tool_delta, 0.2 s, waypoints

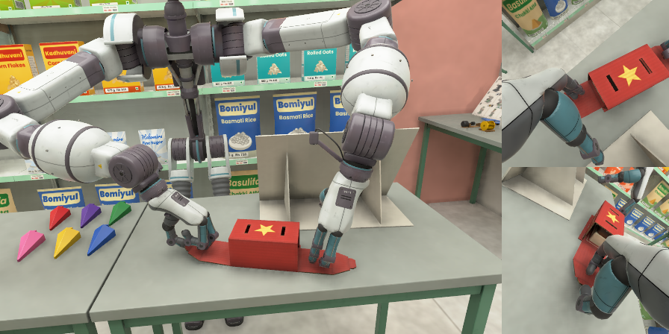R -177 450 659, -7 100 2, 98 8 -20, 12, tips 24 35 133, 26 81 135, 9 54 93. L 144 398 635, -11 79 60, 27 -56 79, 119, tips 21 14 152, 30 -130 154, 6 -130 154. Base. Camera 463, -2 34 94, 100 6 0

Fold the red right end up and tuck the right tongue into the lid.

R500504502500500500501t500500500i500500500m500500500 L499499507497501500500t500500500m500488499 B499500500
